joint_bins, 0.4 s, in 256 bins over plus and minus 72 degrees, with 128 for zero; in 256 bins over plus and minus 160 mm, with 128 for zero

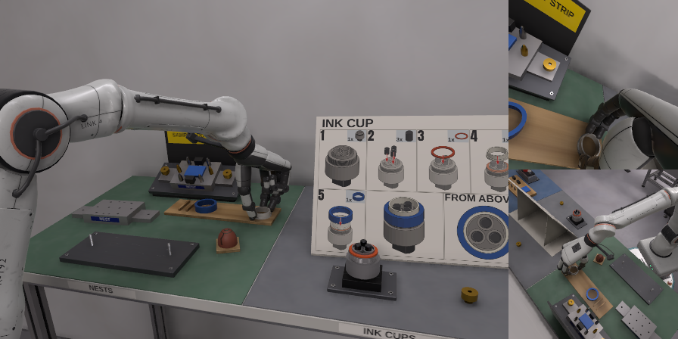R joints -5 17 89 -14 43 -7, 739 69 909, 0 0 -100, 100 3 0, 38, tips 22 37 176, 33 96 177, 9 98 177, -14 58 84, -30 58 76. Torso joints 326. Camera -6 -560 1350, 72 62 -33, 64 -77 -6

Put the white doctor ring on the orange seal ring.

128 127 127 127 129 128 44 127 129 128 128 128 128 128 128 128 128 128 125 127 129 126 128
